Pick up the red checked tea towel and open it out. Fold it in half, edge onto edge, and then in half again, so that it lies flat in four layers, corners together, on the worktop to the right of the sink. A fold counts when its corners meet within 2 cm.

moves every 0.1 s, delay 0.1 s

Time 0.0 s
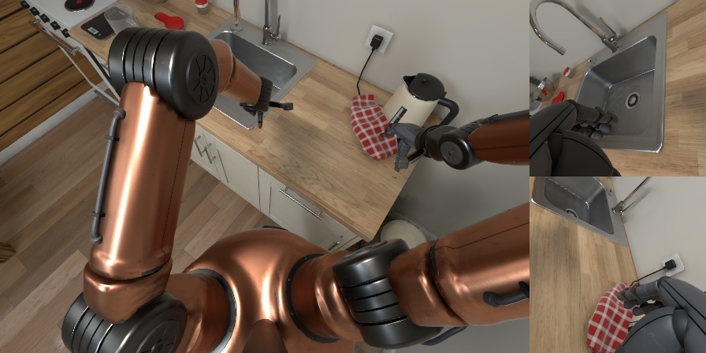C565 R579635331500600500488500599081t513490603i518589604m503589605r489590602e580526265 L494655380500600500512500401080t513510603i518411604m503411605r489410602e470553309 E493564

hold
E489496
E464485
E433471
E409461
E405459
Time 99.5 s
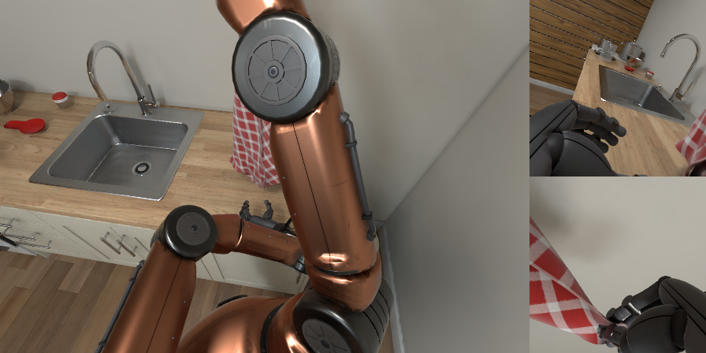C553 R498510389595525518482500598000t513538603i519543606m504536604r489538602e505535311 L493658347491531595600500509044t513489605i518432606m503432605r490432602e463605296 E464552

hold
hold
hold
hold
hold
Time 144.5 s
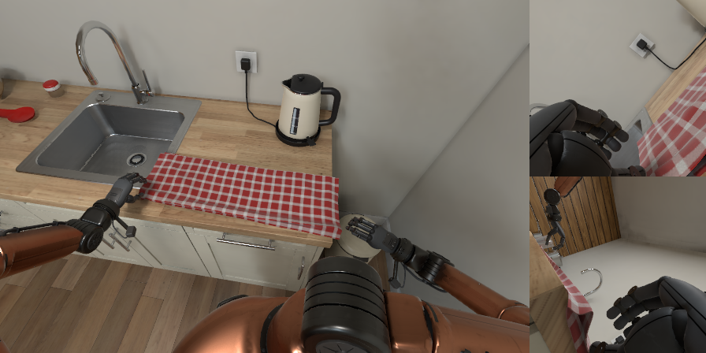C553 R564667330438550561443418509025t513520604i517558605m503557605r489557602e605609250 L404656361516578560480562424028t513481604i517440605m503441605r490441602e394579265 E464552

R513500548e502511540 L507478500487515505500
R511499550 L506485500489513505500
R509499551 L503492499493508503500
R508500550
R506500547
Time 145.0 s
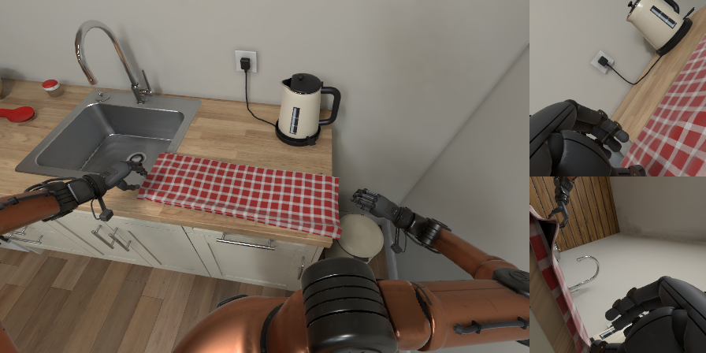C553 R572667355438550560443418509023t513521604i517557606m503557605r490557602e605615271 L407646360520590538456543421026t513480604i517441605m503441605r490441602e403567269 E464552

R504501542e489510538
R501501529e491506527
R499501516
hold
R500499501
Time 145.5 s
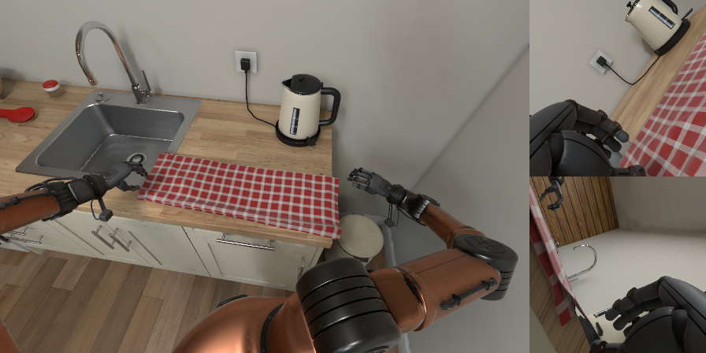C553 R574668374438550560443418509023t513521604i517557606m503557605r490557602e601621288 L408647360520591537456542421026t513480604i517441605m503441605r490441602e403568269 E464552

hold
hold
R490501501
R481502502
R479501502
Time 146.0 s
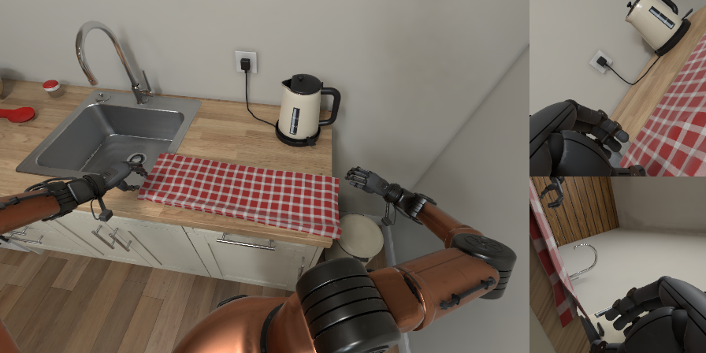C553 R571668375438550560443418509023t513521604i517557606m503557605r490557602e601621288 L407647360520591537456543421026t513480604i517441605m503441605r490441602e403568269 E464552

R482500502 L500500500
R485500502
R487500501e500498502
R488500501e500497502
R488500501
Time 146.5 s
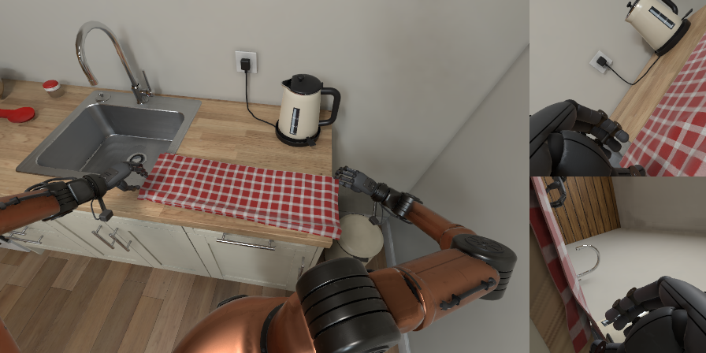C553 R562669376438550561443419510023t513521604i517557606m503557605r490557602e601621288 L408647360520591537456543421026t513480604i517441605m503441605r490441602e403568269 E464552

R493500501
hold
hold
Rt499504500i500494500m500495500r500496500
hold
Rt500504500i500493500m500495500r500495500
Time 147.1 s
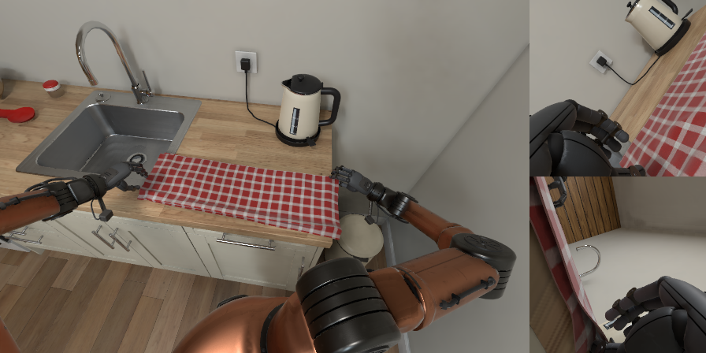C553 R559669377438550561443419509021t513522604i517556606m503556605r490556602e601621288 L408647360520591537456543421026t513480604i517441605m503441605r490441602e403568269 E464552

Rt500504500i500493499m500495500r500495500
Rt500504500i500493499m500495500r500495500
Rt500504500i500494500m500495500r500495500
Rt500504500i500496500m500495500r500495500
Rt500504500i500495500m500495500r500495500
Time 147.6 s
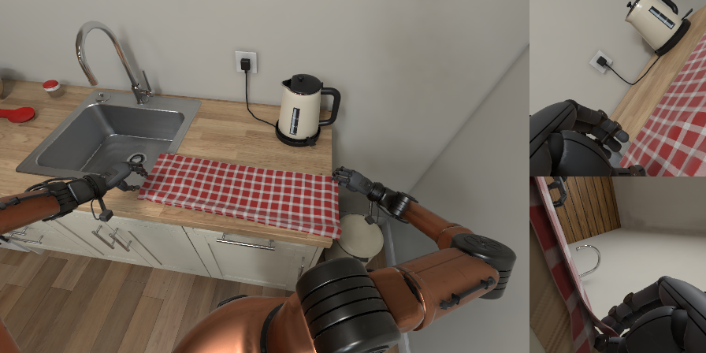C553 R560669377438550561443419509007t513528604i518546605m503548605r489549602e601621288 L408647360520591537456543421026t513480604i517441605m503441605r490441602e403568269 E464552

Rt500504500i500495499m500495500r500495500
Rt500504500i500495499m500494500r500495500
Rt500505500m500495500r500495500
Rt500507500r500496500
Rt500508499r500497500
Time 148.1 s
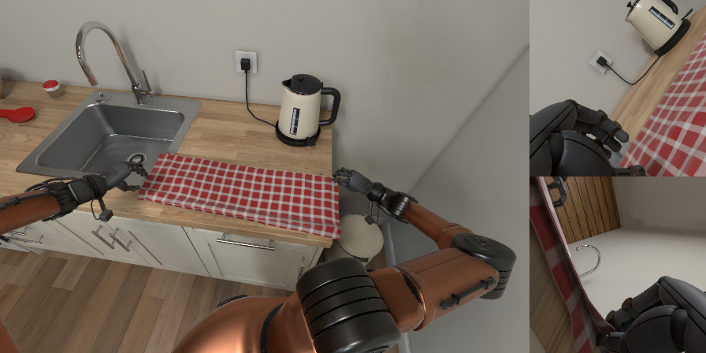C553 R560669377438550561443419509000t513531605i518541605m503541606r489542602e601621288 L408647360520591537456543421026t513480604i517441605m503441605r490441602e403568269 E464552

Rt502518493i499490496m501493497
Rt504533482i497481490m502489493
R501500498t506542472i495474485m502486491
R502500496i495476485
R504499495
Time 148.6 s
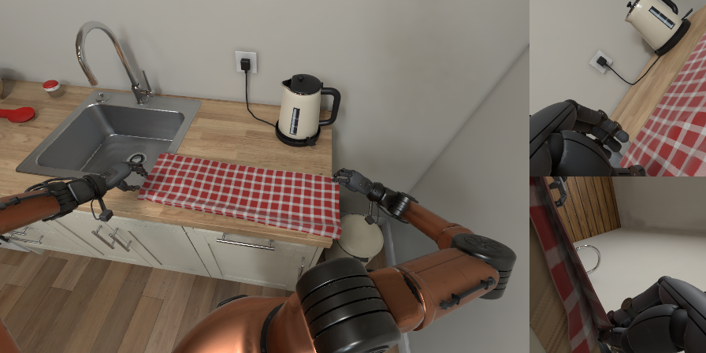C553 R560669377438550561443419509000t512536605i519540605m503539606r489538602e601621288 L408647360520591537456543421026t513480604i517441605m503441605r490441602e403568269 E464552

R505499494
R505499494
R505499494t507538474
hold
R501500499
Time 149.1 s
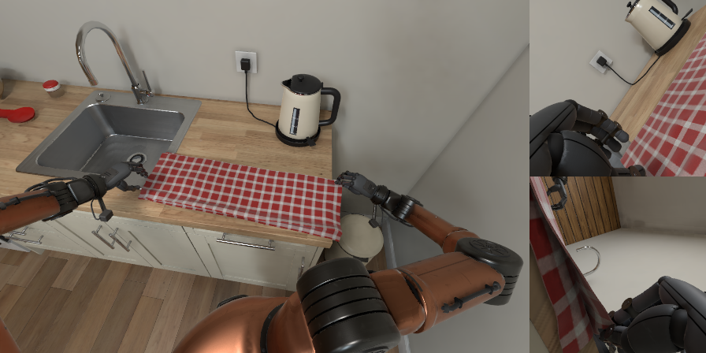C553 R562669373438550561443419510000t512537604i518540605m503537605r489538602e602620285 L408647360520591537456543421026t513480604i517441605m503441605r490441602e403568269 E464552

hold
hold
hold
R502499500t507537475 L527500499502497499500t500504500i500496500m500496500r500496500
R504499500t505527485i498485492m501497497r499507502 L554500498503494499500t500515500i500486500m500485500r500487500
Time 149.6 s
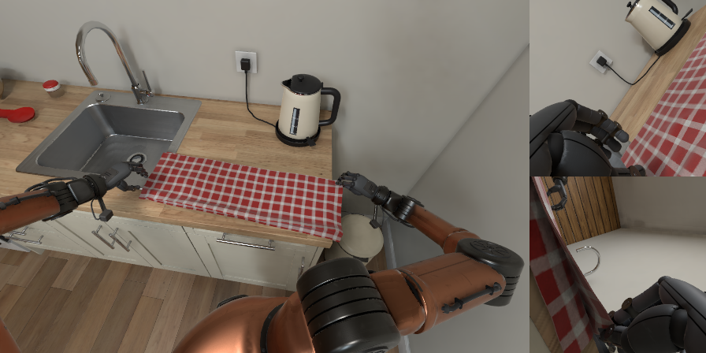C553 R562669373438550560443419509000t512537604i518540605m503537605r489538602e602620285 L408647360520591537456543421026t513480604i517441605m503441605r490441602e403568269 E464552

R506499499499499501500t501498499i501510501m499520502r498522503 L560499497503494499500i500486500r500487500
R506500498498498501500t501470501i501532502m500539502r499533501 L555498497503495499500r500490500e502496499
R505501497497496500500t501465501i500532500m500535501r501531499 L555499496502495499500e514492508
R506502495495492500500t500466499i498526499r502519497 L561500495502496499500r500498500
R507504495494491501500t500483499i499513498m500509498r502510498 L563500493501500502500
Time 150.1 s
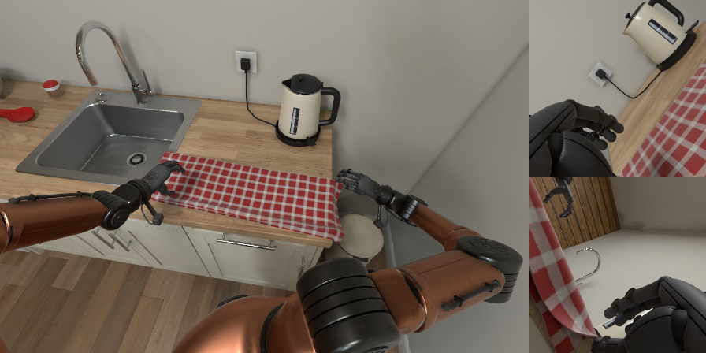C553 R565669372436552557443418510038t513517606i519565607m503569607r488568605e602619287 L438647359519588544465548419055t513494604i517427605m503427605r489427602e406563269 E464552

R505505496494491501500t500494499 L560501492500504504500
R500507496495493501500i500502500 L559499490499509505500
R495507497 L560498489498513506500
R493508498499499500500 L562497488498516507500
R492508498 L562497488498517508500
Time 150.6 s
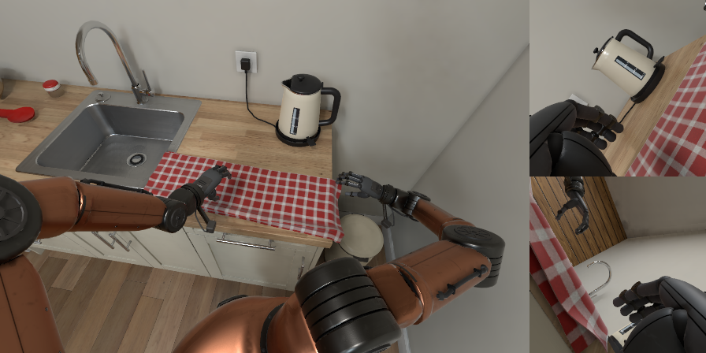C553 R566672370428555543443418509064t513501604i518578605m503578606r490578603e599621293 L469647354517589542456545423056t513495604i517426605m503426605r489426602e426556278 E464552

R491506499 L561498489497517508500
R490503500e500499502 L562500489497516508500
R488500501 L561501489497516509500
R488498502 L558500490498517510500
R489498502 L551501491499516512500
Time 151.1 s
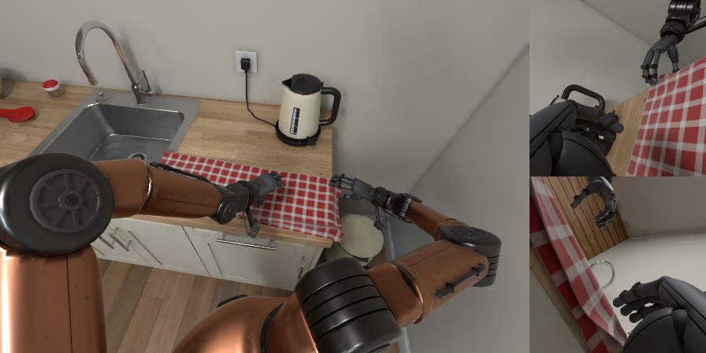C553 R561675370428555543443419510064t513501604i518578606m503578606r490578603e599621293 L503646347515593533427533440056t513495604i517426605m503426605r489426602e446553282 E464552

R489498501 L543503491500516515500
R492497500 L537506491501516517500
R496494500 L532507491502515519500
R499492500 L528508490502515520500
R500491500 L528508489503515520500
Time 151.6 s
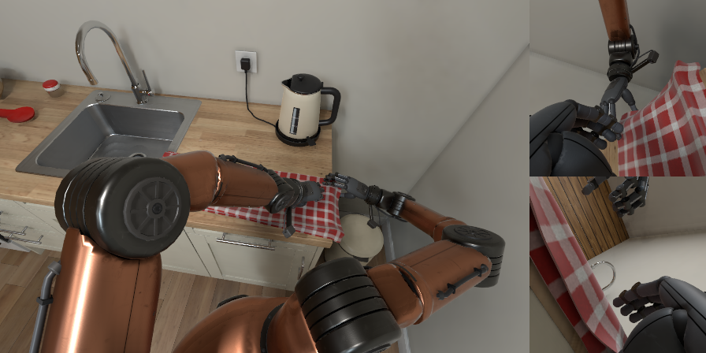C553 R556673370428555543443419510064t513501604i518578606m503578606r490578603e599620293 L527649342498595530406509466056t513495604i517426605m503426605r489426602e466554282 E464552

R499490500 L529509489503515520500
R499489500 L529509490503515520500
R500489499 L529510491502514520500
R500489499 L529511491502515520500
R500489499 L529511490503515520500
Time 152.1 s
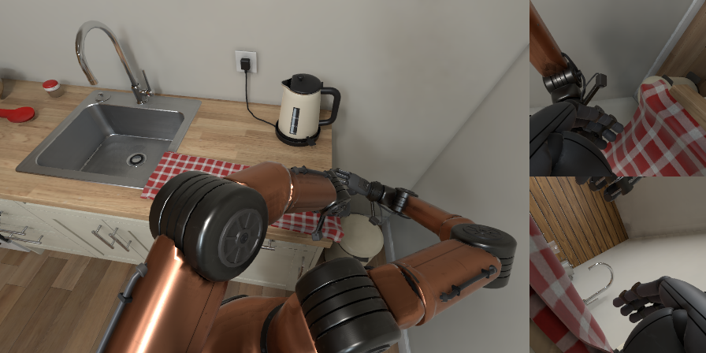C553 R555668370428555543443419510064t513501604i518578606m503578606r490578603e601616291 L544654336469586541405468496056t513495604i517426605m503426605r489426602e486561280 E464552

R499490499e502491500 L529510490503515520500
R500493500 L521506492502511515500
L508502496
hold
L499500500
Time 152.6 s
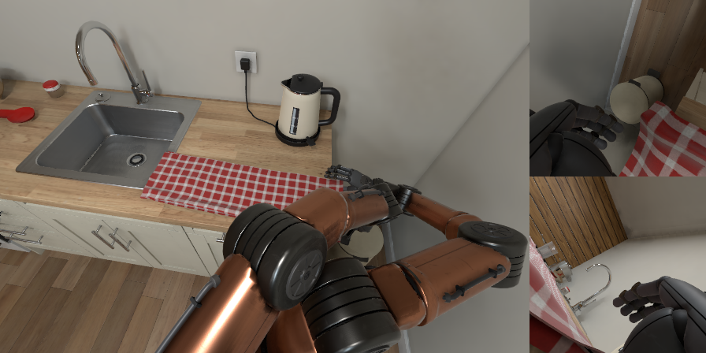C553 R555664370428555543443419510064t513501604i518578606m503578606r490578603e601613291 L555658332456573552419442513056t513495604i517426605m503426605r489426602e501572277 E464552

hold
hold
hold
hold
Le494504506
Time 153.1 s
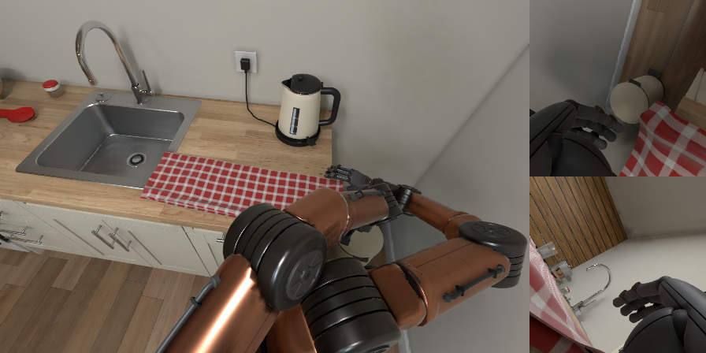C553 R555664370428555543443419510064t513501604i518578606m503578606r490578603e602613291 L555658332456573552419443513056t513495604i517426605m503426605r489426602e501572276 E464552

Le490506510
L500500500500500500500e489507510
R501500499t500506500i500496500m500495500r500496500 L500500500t500506500i500494500m500494500r500494500e491507508
R504502498 L499503500e496506505
R508504499t500506500m500495500 L499506499
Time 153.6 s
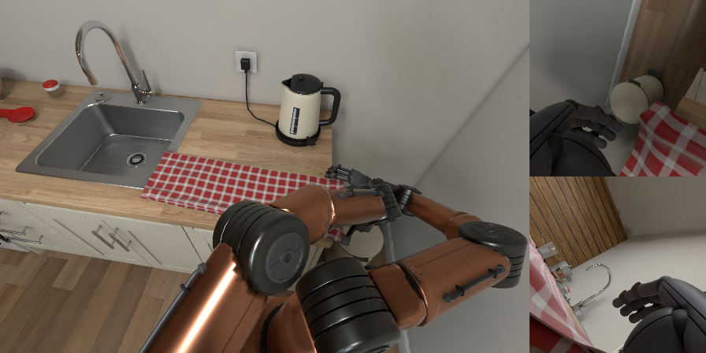C553 R556664370428555543443419510060t513503604i517576606m503576606r490576603e602613291 L555659332456573552419443513062t513498604i517423605m503423605r489423602e497575281 E464552

R508505499t500505500i500496500m500495500r500496500 L500508499500500501500
R507506499t500505500i500496500m500495500r500496500 L500508499
R506505499t500505500i500496500m500495500r500496500 L500508499
R504504499t500505500i500496500m500495500r499496500 L499508499
Ri500496500m500495500r499495500 L499507499501500501500
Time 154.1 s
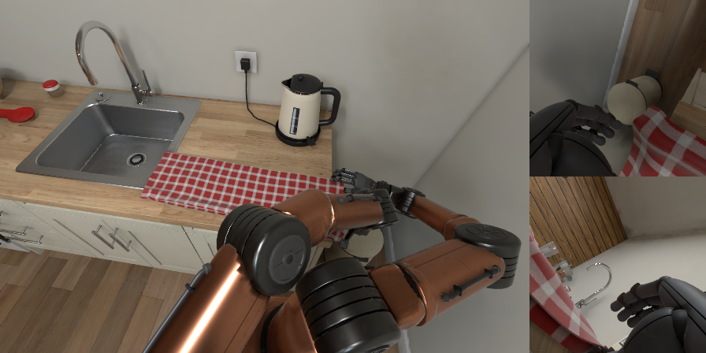C553 R560667370428555543443419510045t513511604i517570606m503568606r490571603e601615291 L555663332455573552420442513068t513501604i518421605m503420605r489420602e498577281 E464552

R501499500t500504500i500496500m500494500r500495500 L499507499
R500495501t499504500i500495500m500494500r500495500 L500507499
R499490502i500495500m500494500r500495500 L499507500500500501500
R497484504500500497500t500503500i500494500m500494500r500494500 L499508500
R496481506499500494500t500504500i500494500m500494500r500494500 L499509499
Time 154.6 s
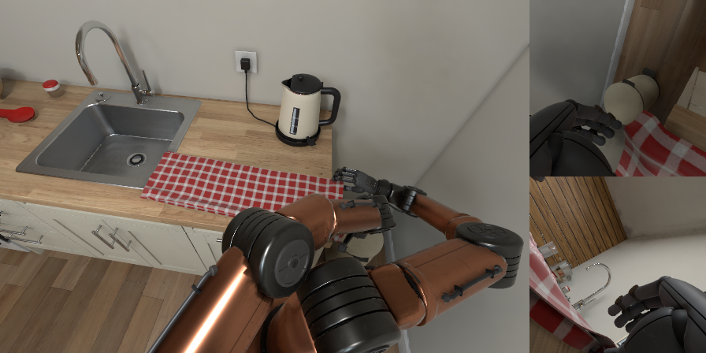C553 R560664370429556543442419510032t512516604i517563606m503559606r489563603e601614291 L555667332454572553421440513068t513501604i518421605m503420605r489420602e499580281 E464552

R497484505499500494500i500494500m500494500r500494500 L499508499
R499490503499500496500t500504500i500494500m500494500r500494500 L500507499500500501500
R500495501t500504500i500494500m500494500r500494500
Rt500504500i500494500m500494500r500494500
Rt500504500i500493499m500494499r500494500
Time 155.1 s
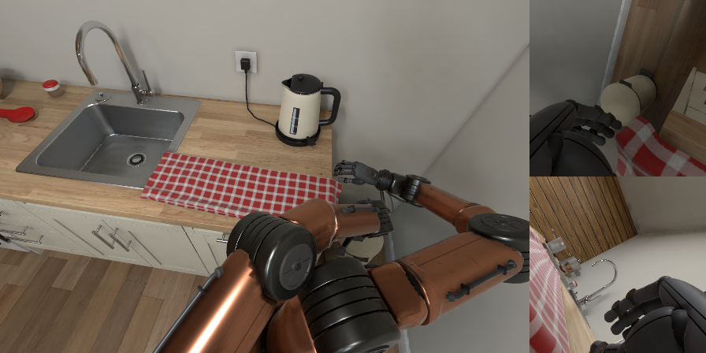C553 R559659372433562542436424511018t513521604i517554606m503550606r489554603e602606291 L555671331453571552422439513068t513501604i518421605m503420605r489420602e501583281 E464552

Rt500504500i500493499m500494499r500494499
Rt500505500i500494500m500494500r500494499
Rt500505500i500496500m500496500r500494500
Rt500505500i500495500r500495500
Rt500505500
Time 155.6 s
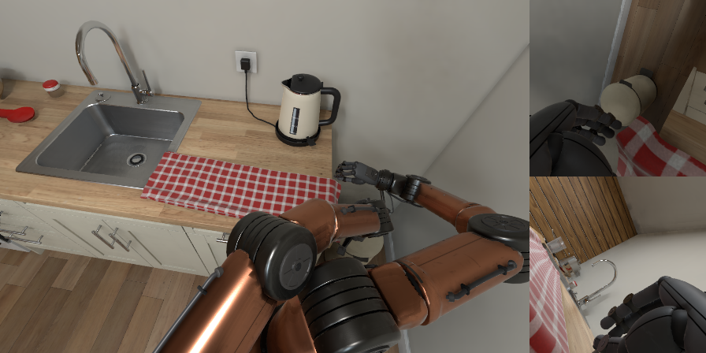C553 R559659372433561542437423511003t513528605i517545605m503542605r489545602e602606291 L555671331453571553421439513068t513501604i518421605m503420605r489420602e501582281 E464552

Rt500505500
Rt500505500
Rt500505500
Rt500506498i500496499m500498499
Rt502518492i499489495m501495497
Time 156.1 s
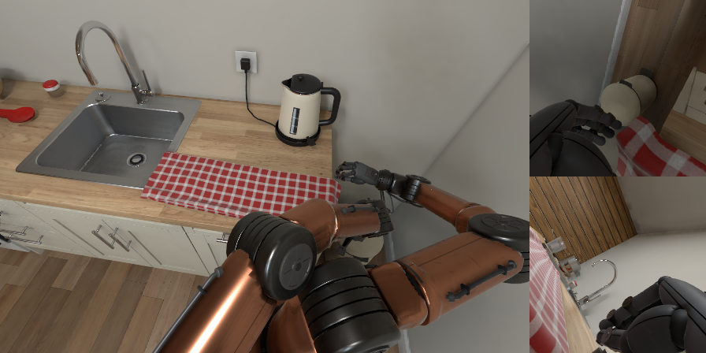C553 R559659372433561542437423511000t513534605i517543606m503542605r489542602e602606291 L555671331453571553421439513068t513501604i518421605m503420605r489420602e501582281 E464552

Rt504529483i498481491m501491495
Rt506536476i497476487m501489494
hold
Rt507531478
Rt505520489i498488493m501494496
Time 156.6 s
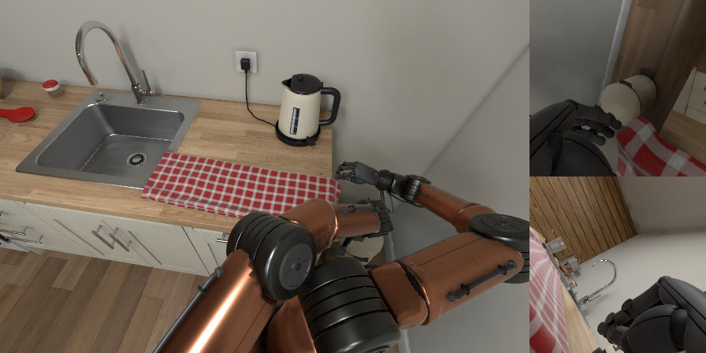C553 R559659372433561542437423511000t511541602i518538604m503540604r489542602e602606291 L555671331453571553421439513068t513501604i518421605m503420605r489420602e501582281 E464552

Rt504518491i498489495m501495497
Rt504519490i498488494m500494497
Rt507531478i497480488m500489494
Rt504519490i498488494m500493497
Rt504516492i498490495m501494497
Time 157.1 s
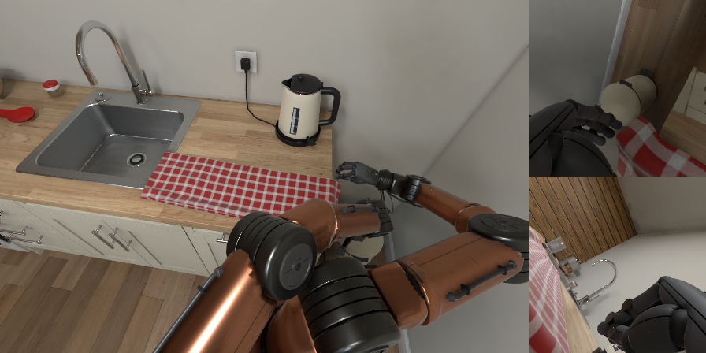C553 R559659372433561542437423511000t511542602i517538604m503541605r489542602e602606291 L555671331453571553421439513068t513501604i518421605m503420605r489420602e501582281 E464552

Rt507526482i498483490m502491494
Rt506525484i498484491m502491495
Rt504512494i498492496m501495498
Rt507527480i498482489m503490494
Le496501502
Le491505506
R500500500t507524482 Le491509508
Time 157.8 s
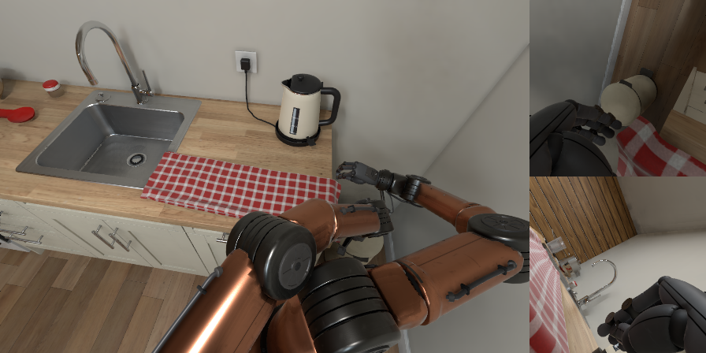C553 R559659372433561542437423511000t511547599i517536603m502540604r489542602e602606291 L555671331454571553421439513068t513501604i518421605m503420605r489420602e500583281 E464552

Rt507523483 Le489510508
R503501499t507521485i498486491m502491495r500501501 L499501500t500508500i500493500m500492500r500492500
R510505494501500503500t504503498i500502500m501503500r499511502e500506499 L498502501501501501500i500494500e498505503
R515510490501500506500t502470507i501528505m499525503r499528502 L498504501501501502500i500494500r500493500e501506501
R513514491501500506500t500454506i501542504m498536502r499536499 L498505501501500503500e503506499
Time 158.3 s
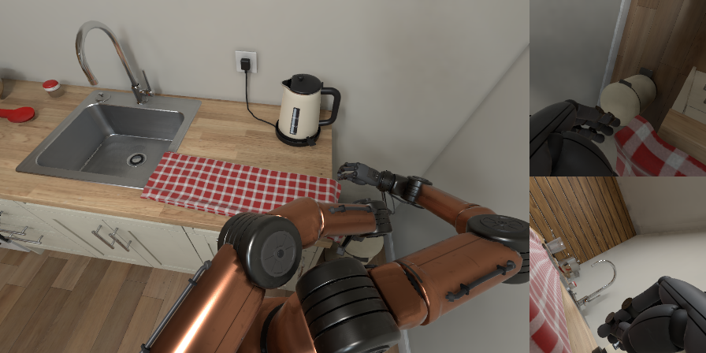C553 R561660371432560542438422510000t512547599i517536603m503541605r489545603e603607291 L554671332453571553422439513079t513507604i518415605m503415605r489414602e496587284 E464552

R509518493501500504500i501539504m500531502r501527498 L497504502501501503500
R504521495t502467500i499526498m502517499 L495503502501501502500
R498522497m502509498r501505499 L492502502
R493521498t501494499 L491500502
R491518499 L490499502
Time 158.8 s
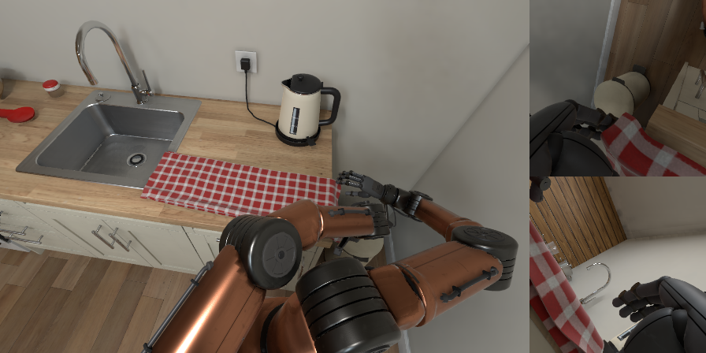C553 R565668368428555543443418509062t512502605i518577606m503576606r489580602e600618291 L552673332451568555425435513080t513509604i518414605m503413605r489412602e496588285 E464552

R488512501 L491500502
R486507502 L491500501
R486502502e499499504 L491500501
R486499502 L492500501
R486499503 L492500501
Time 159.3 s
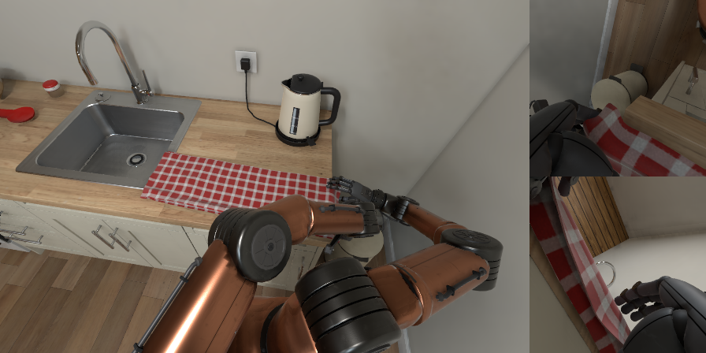C553 R559676368428555543443418510070t513498604i517581605m504580605r489581602e599622292 L547673334451568555425436512080t513509604i518414605m503413605r489412602e492586286 E464552

R488500502 L493500501
R493500500 L496500500
hold
R501500500
hold
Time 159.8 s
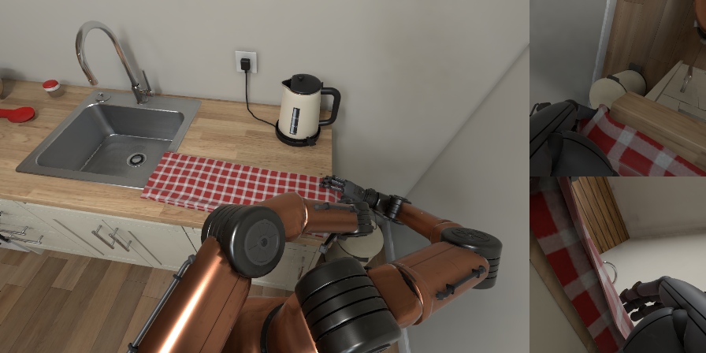C553 R553676369428555543443418510070t513498604i517581605m504580605r489581602e599622293 L544674334451568555425436513080t513509604i518414605m503413605r489412602e491585287 E464552

hold
R498499500t500505500i500494500m500495500r500495500 L501498500t500492501i500503500m500505500r500504500
R497498500 L502497499i500503500
R499496500t500505500i500494500m500495500r500495500 L503498499m500505500r500504500
R501494500t499500500i500494500m500495500r500495500 L504498499t500496500i500494498m500505500r500504500
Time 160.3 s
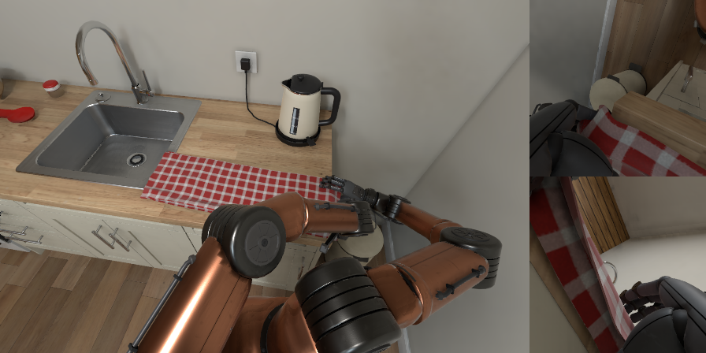C553 R553676369428555543443418510063t513501604i517576605m504577605r489578602e599622293 L545673334451568555425436512073t513503605i517418606m503416605r489415602e491584287 E464552

R504493501t500499500i500494500m500495500r500495500 L504497499t500496500m500505500r500504500
R507493501t500499500i500494500m500495500r500495500 L505496499t500496500m500505500r500504500
R509492500i500495500m500495500r500495500 L505496499t500496500m500505500r500504500
R509491499i500495500m500495500r500495500 L505495499t500496500m500505500r500504500
R508491500i500495500m500495500r500495500 L504495499t500496500m500505500r500504500
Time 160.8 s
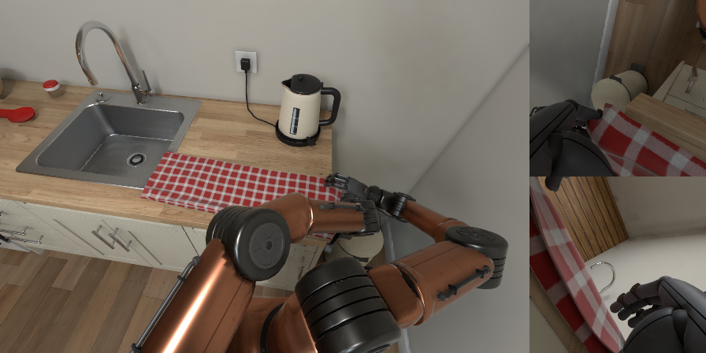C553 R556672370428555543443418510055t513501604i517568605m504570605r489570602e600619292 L547672334451568555425436512064t513497605i517416606m503423605r489420602e492585286 E464552

R507491500i500495500m500495500r500495500 L503495499t500496500m500505500r500504500
R505492500i500496500m500495500r500495500 L504496499t500496500m500505500r500505500
R503493500i500495500m500495500r500495500 L504496499t500496500m500505500r500505500
R502495500i500496500m500495500r500495500 L504497499m500505500r500505500
R502497499i500496500m500495500r500495500 L503497500t500497500m500505500r500505500
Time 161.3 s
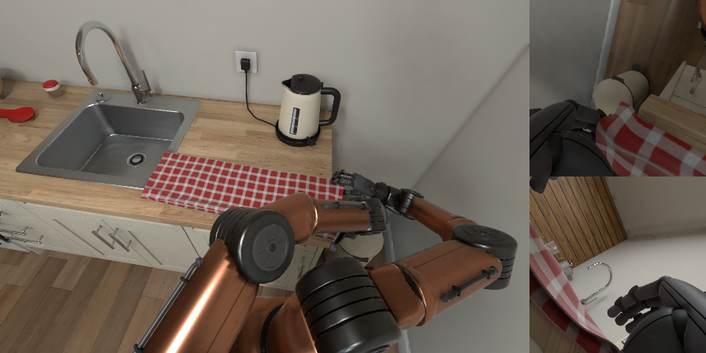C553 R559668370428555543443418510047t513501604i517561605m504562605r489563602e601617291 L549669333451568555425436513055t513491605i517416606m503431605r489427602e494584285 E464552

R502499499i500496500m500495500r500495500 L503498500t500497500m500505500r500505500
Ri500496500m500495500r500495500 L502498499t500497500m500505500r500505500
R501500500i500496500m500495500r500495500 L502498499t500497500m500505500r500505500
R501500500i500496500m500495500r500495500 L502498499t500497500m500505500r500505500
R501500499i500496500m500495500r500495500 L502499499t500497500m500505500r500505500
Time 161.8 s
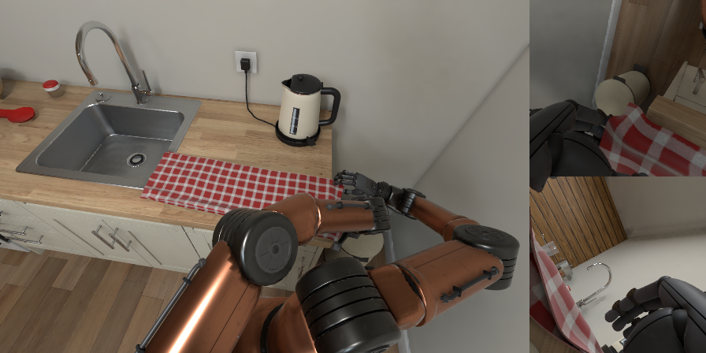C553 R560667369428555543443418510040t513501604i517554605m504554605r489555602e601616291 L551668333451568555425436512047t513487605i517416606m503439605r490435602e495584285 E464552

R501500499i500495500m500495500r500495500 L501499500t500497500m500505500r500505500
R501500499i500495500m500494500r500495500 L501499500t500496500m500505500r500505500
R501500500i500495500m500494500r500494500 Lt500496500m500505500r500505500
R501500500i500495500m500494500r500494500 L501499499t500496500m500505500r500505500
Ri500495500m500494500r500494500 Lt500496500m500505500r500506500
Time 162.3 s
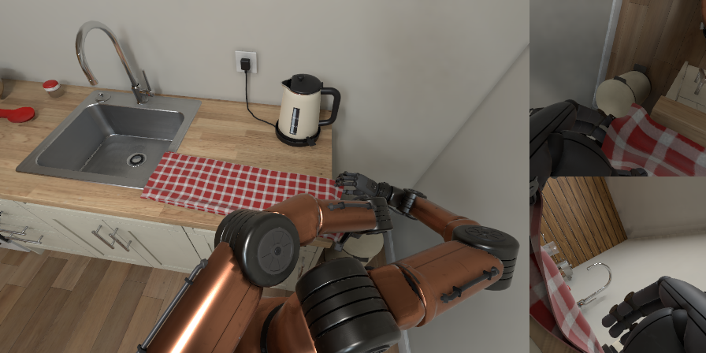C553 R561668369428555543443418510033t513501604i517548605m504546606r489547602e601616291 L552668333451568555425436512039t513482605i517415606m503446605r490442602e495584284 E464552

Ri500495500m500494500r500494500 L501499500t500496500m500505500r500506500
Ri501494499m500495499r500495500 L501500500t500495500m500505500r500506500
Ri501495498 L501500499t500495500m500505500r500506500
Rt500514500i500495498m500497498 L501500499t500496500m500505500r500506500
Rt500507500i500499499m500499500 Lt500495500m500505500r500506500
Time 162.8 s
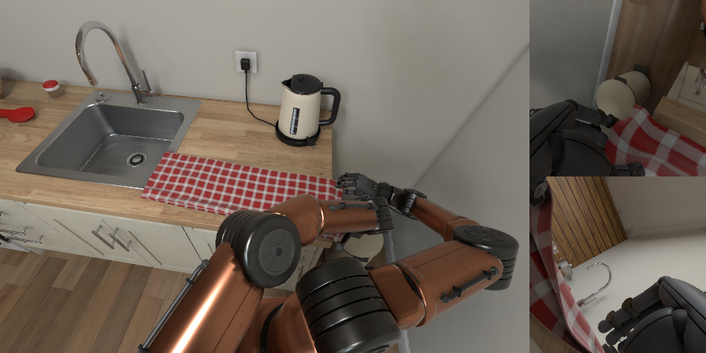C553 R561668369428555543443418510026t513501604i518541605m504539605r489540603e601616291 L552668333451568555425436512030t513477605i517415606m503453605r490450603e496585284 E464552

Rt500510500 Lt500495500m500505500r500506500
Rt500513500m500501501 Lt500495500m500505500r500506499
Rt500513500i500501501 Lt500495500r500505499
Rt500513500 Lt499495500
Rt500510500i500499500 Lt499494499
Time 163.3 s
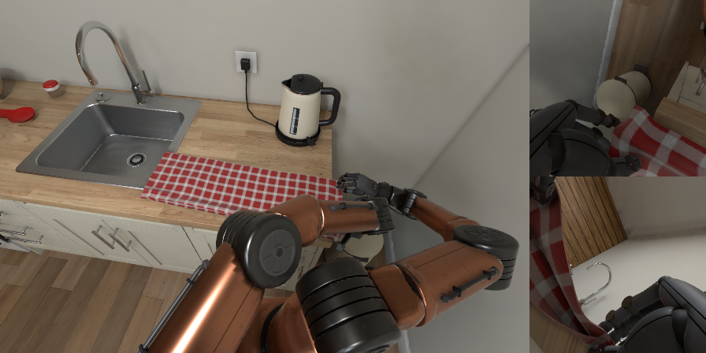C553 R561668369428555543443418510007t513519605i518539604m504538605r489539603e601616291 L553668333451568555425436512019t513470605i517415606m503461606r489460602e496585284 E464552

Rt500508500 Lt499493499
Rt500508500 Lt500493499
Rt500510499
Rt500510497i499496498m500497498 Lt500491498i501500500m500504498r500496501
Rt502526490i497487494m501492496 Lt501479491i500510502m501508495r500482500
